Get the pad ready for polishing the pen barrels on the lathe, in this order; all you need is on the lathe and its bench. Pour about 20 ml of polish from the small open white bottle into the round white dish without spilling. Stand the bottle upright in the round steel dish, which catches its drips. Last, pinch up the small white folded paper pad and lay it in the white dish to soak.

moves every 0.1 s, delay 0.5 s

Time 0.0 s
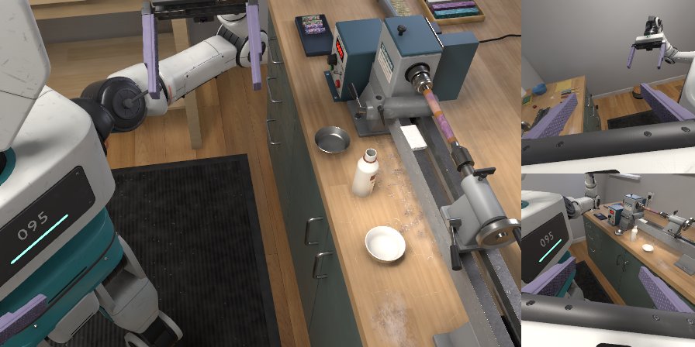C552 R447654309537544581588510454128e380684240 L480621380510538408400505492128e488665465

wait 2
L502501499500499501500
L504502498501498502500
L507504497502497503500
L510505496502496504500e502498498
L512507495503495505500e504499497
L515509494504494506500e503497498
L517511494504493507500e501496499
L519512494504491508500e501496499
L522514494505489509500e502495499
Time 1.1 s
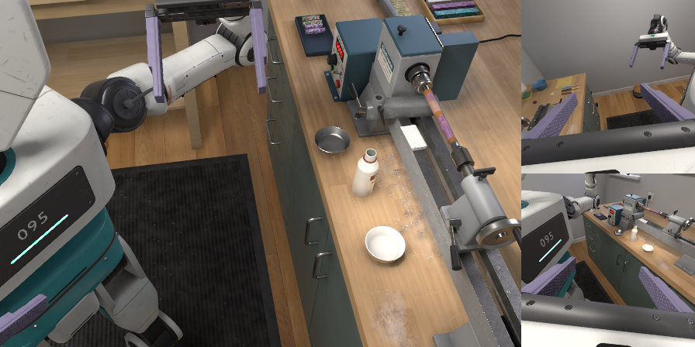C552 R447654309537544581588510454128e380684240 L483623378512541410401501487128e488665465

L523517494506488509500e503495498
L525518495506487509500e502495499
L527520496506486509500e501495500
L528523498506485509500e501495499
L528524500507484509500e502494499
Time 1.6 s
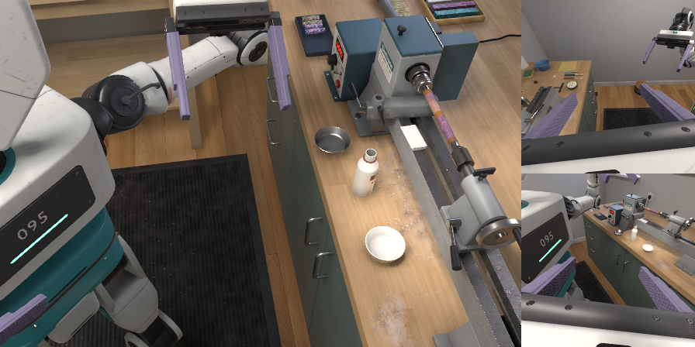C552 R447654309537545581588510454128e380684240 L493629375519550416405488472128e489663464

L529525502507482509500e502493499
L529526504507481509500e502494501
L529528507507481508500e501495501
L529528510507480507500e500496502
Re500499500 L528529512507479506500e499495501
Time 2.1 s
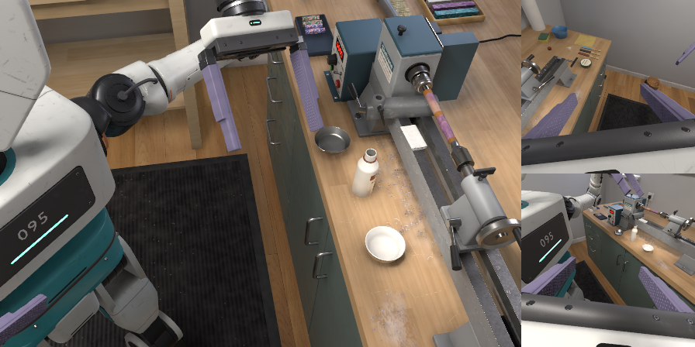C552 R447654309537545581588510454128e380684239 L508641373529564429419477446128e490660464

L527529515507479505500e500496501
Re501500500 L525528518506479505500e499497501
L524528520506479504500e498497502
Re501500500 L522527522506479503500e498497502
L520526523506479502500e498497501
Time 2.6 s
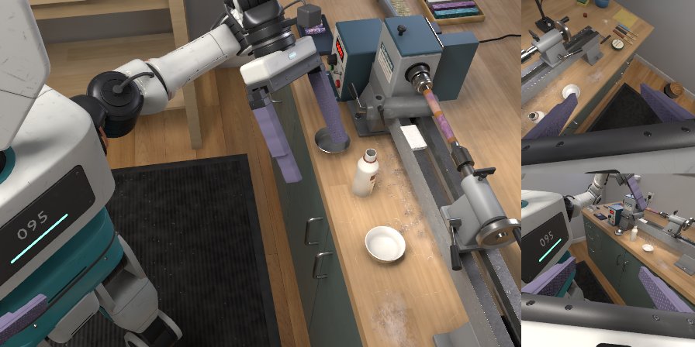C552 R447654309537545581588510454128e379684240 L524657378541578452450476417128e490656463

L519524525506480501500e498498501
Re499499499 L516524525506481500500e498498502
L514522526506482499500e498499501
L513518525505483499500e498500500
L511518524505484499500e498499501
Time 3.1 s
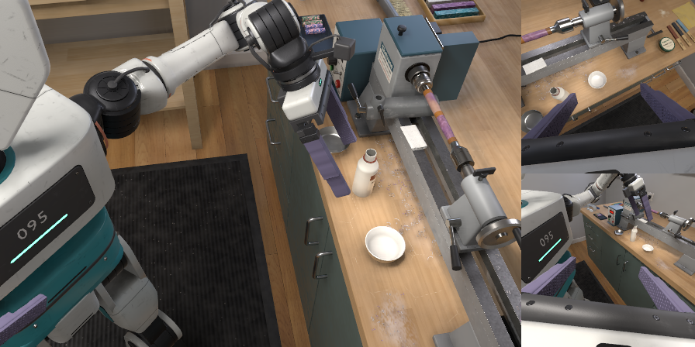C552 R447654309537545581588510454128e380684240 L537672389549585480489483402128e489655464

Re499500499 L509517523505486498500e498499502
Re503502500 L507515521504487498500e497500502
L506511520504488498500e498500502
L505511518504490498500
L504510515503492498500
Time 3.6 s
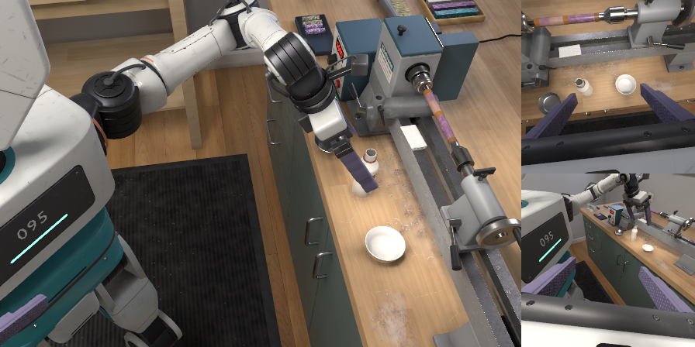C552 R447654309537544581588510454128e379684239 L544683403551586506523493403128e488654465

L503508513502493498500
L502506511502494498500
L501505508502496499500
L500503505501497500500
L501502503
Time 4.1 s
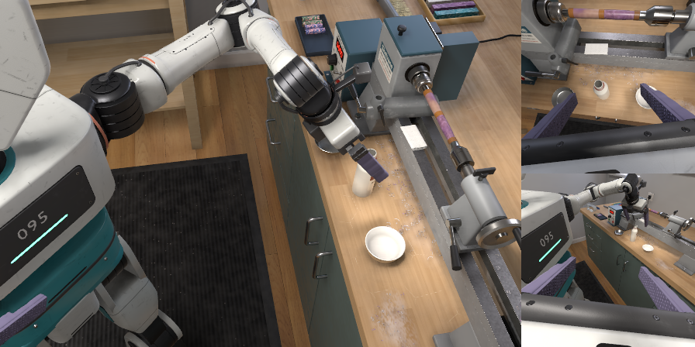C552 R447654309537544581588510454128e380684239 L547690413551583522541498409128e487654466

hold
L500500500
hold
hold
L504509503502500496488
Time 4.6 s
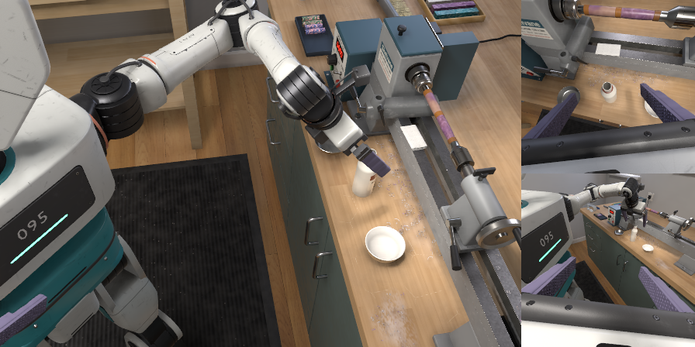C552 R447654309537544581588510454128e379684240 L548693418551581528549500413128e487655467

L508521505505500492464
L513532508507500489500
L516539510507500486460
L517542510508500485460
L516541509507501487460
L513534507504501491500
L509525506502500496500
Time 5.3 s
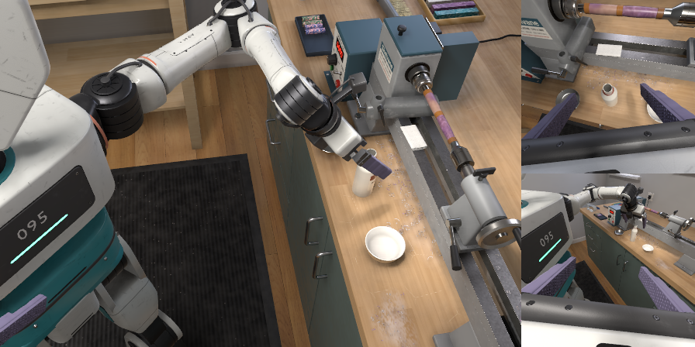C552 R447654309537544581588510454128e379684239 L550697419555577531549500413128e486655467

L505513503
hold
hold
L499500500500500500469
hold
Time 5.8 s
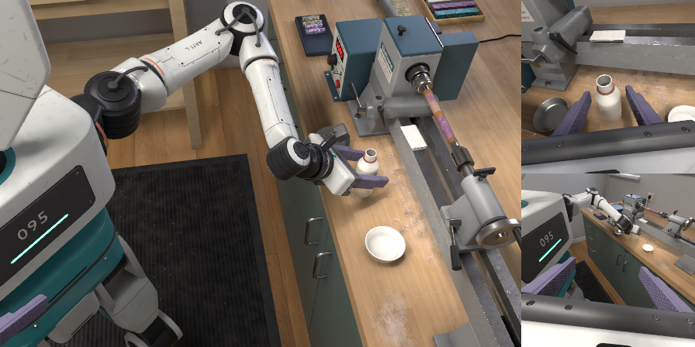C552 R447654309537545581588510454128e379684239 L559719425572557540549500413069e488660465

hold
hold
hold
hold
hold
L500500500500500500496
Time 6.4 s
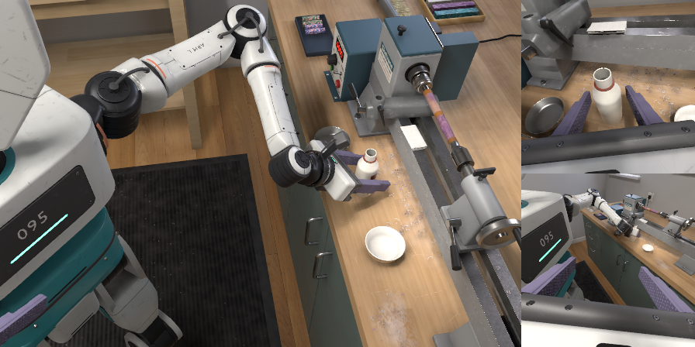C552 R447654309537544581588510454128e379684239 L560722425572557541549500413062e488660465

hold
hold
L501490499502502501500
L501482497504504503500
L501484495506505504500
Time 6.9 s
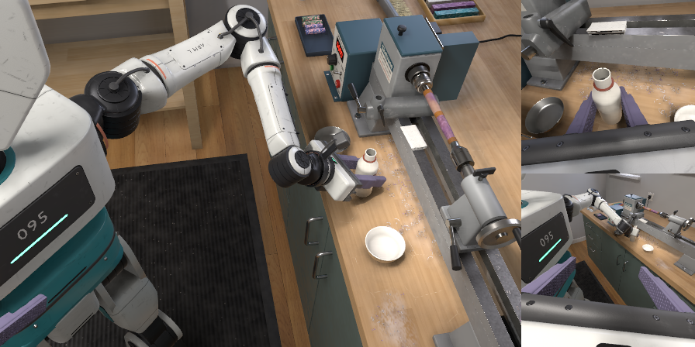C552 R447654309537544581588510454128e379684240 L560722425572557541549500413042e488660465

L501491493507507505500
L501496493508507505500
L501497493508507505500
L501498492509509506500
L502499490511511508500
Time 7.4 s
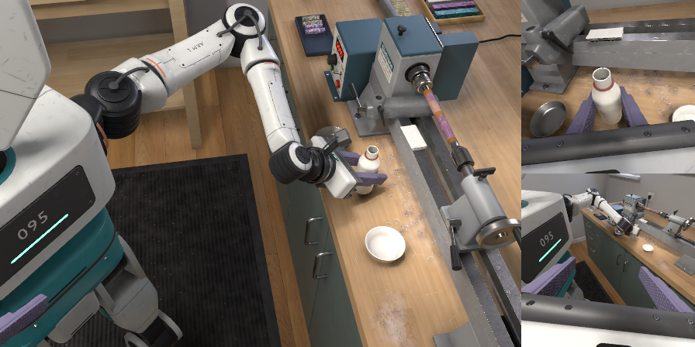C552 R447654309537544581588510454128e379684240 L560718424572557540546504412042e487659466

L502500489512511508500
L501501489512511508500
L501502491511510507500
L501502492509509506500
L501502492509509506500
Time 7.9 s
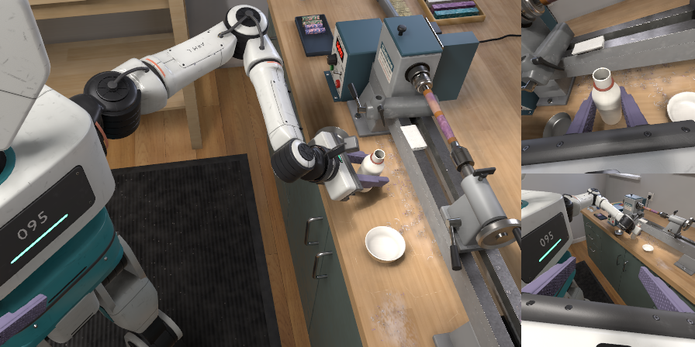C552 R447654309537544581588510454128e379684240 L560715420571559539532522408042e489660464

L501502492509509507500
L501503491510509508500
L501504490512511508500e508498491
L501505490512511508500
L502505490511511507500
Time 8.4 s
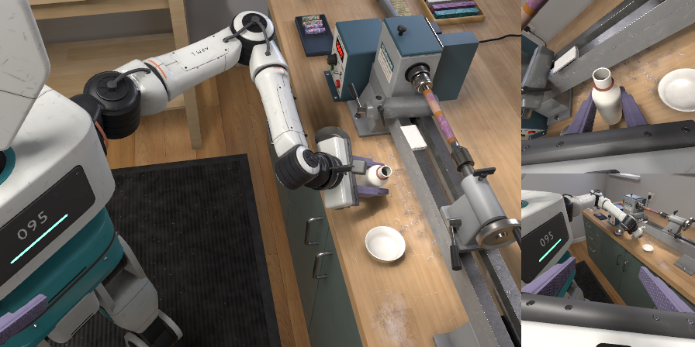C552 R447654309537544581588510454128e379684240 L561716415570561537507546412042e493661460

L501506491510510507500
L501506493509508506500
L501506494508507505500
L500507495509507505500
L500507496512506506500
